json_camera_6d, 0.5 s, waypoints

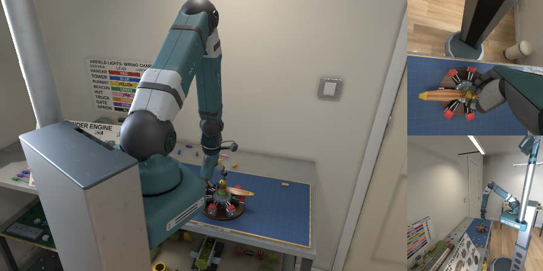R 65 170 1108, 51 56 66, -67 74 -11, 20, tips 14 29 124, 24 63 125, 6 66 125. Base. Camera 794, -1 -89 -47
{"arm": {"position": [0.065, 0.170, 1.108], "rotation": [0.547, 0.382, -0.745, -0.665, 0.739, -0.109], "gripper": 0.020, "thumb": [0.014, 0.029, 0.124], "index": [0.024, 0.063, 0.125], "middle": [0.006, 0.066, 0.125]}, "base": [0.000, 0.000, 0.000]}

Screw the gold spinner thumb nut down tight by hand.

{"arm": {"position": [0.066, 0.167, 1.115], "rotation": [-0.459, 0.414, -0.786, -0.706, 0.367, 0.606], "gripper": 0.005, "thumb": [0.016, 0.039, 0.123], "index": [0.023, 0.060, 0.125], "middle": [0.006, 0.060, 0.124]}, "base": [0.000, 0.000, 0.000]}
